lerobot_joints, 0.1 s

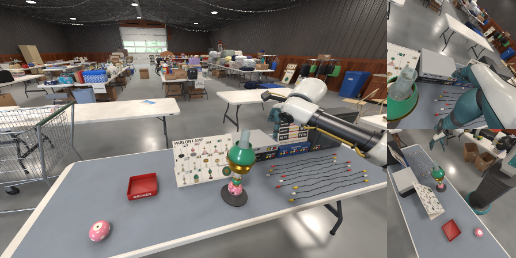R joints 14 94 107 61 -73 57, 456 -573 1244, 15 -7 -99, 78 -60 16, 96, tips 15 -12 123, 21 106 124, 4 106 125, -13 107 122, -28 104 102. Torso joints 399. Base. Camera 80 -43 1530, 81 -35 -47, -40 -92 0
{"j1.pos": 13.8, "j2.pos": 94.0, "j3.pos": 106.7, "j4.pos": 60.7, "j5.pos": -72.9, "j6.pos": 57.3, "grip.pos": 100, "thumb_x.pos": 15.0, "thumb_y.pos": -12.0, "thumb_z.pos": 123.1, "index_x.pos": 21.1, "index_y.pos": 105.7, "index_z.pos": 124.2, "middle_x.pos": 4.0, "middle_y.pos": 106.2, "middle_z.pos": 125.3, "ring_x.pos": -12.5, "ring_y.pos": 106.7, "ring_z.pos": 121.6, "little_x.pos": -28.1, "little_y.pos": 104.4, "little_z.pos": 102.2, "t1.pos": 399.4, "forward.pos": 0.0, "left.pos": 0.0, "turn_left.pos": 0.0}

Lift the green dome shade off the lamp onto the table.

{"j1.pos": 18.2, "j2.pos": 88.3, "j3.pos": 94.1, "j4.pos": 67.2, "j5.pos": -71.7, "j6.pos": 46.9, "grip.pos": 100, "thumb_x.pos": 14.9, "thumb_y.pos": -11.9, "thumb_z.pos": 123.1, "index_x.pos": 21.1, "index_y.pos": 105.6, "index_z.pos": 124.3, "middle_x.pos": 3.9, "middle_y.pos": 106.2, "middle_z.pos": 125.3, "ring_x.pos": -12.6, "ring_y.pos": 106.7, "ring_z.pos": 121.6, "little_x.pos": -28.2, "little_y.pos": 104.3, "little_z.pos": 102.2, "t1.pos": 399.4, "forward.pos": 0.0, "left.pos": 0.0, "turn_left.pos": 0.0}
